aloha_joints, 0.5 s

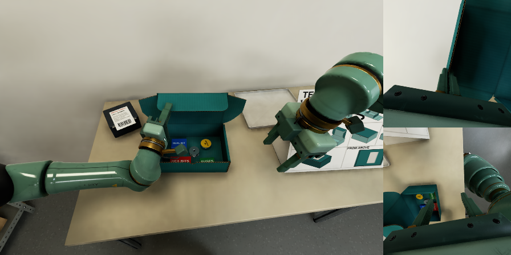R joints 88 62 -84 130 -119 97 -62, 364 -205 238, 0 21 -98, -98 -17 -4, 66. L joints 55 34 -93 108 -35 -81 39, 533 71 229, 95 -26 18, 18 0 -98, 2. Torso joints 356. Base. Head 0 50. Camera 136 0 608, 64 0 -77, 0 -100 0
[0.965, 0.598, -1.630, 1.888, -0.605, -1.408, 0.674, 0.02, 1.534, 1.082, -1.463, 2.272, -2.068, 1.690, -1.079, 0.60, 0.356, 0.000, 0.000, 0.000, 0.001, 0.873]

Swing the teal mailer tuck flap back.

[0.944, 0.575, -1.642, 1.806, -0.725, -1.425, 0.751, 0.00, 1.534, 1.081, -1.463, 2.271, -2.068, 1.690, -1.079, 0.60, 0.356, 0.000, 0.000, 0.000, 0.001, 0.873]
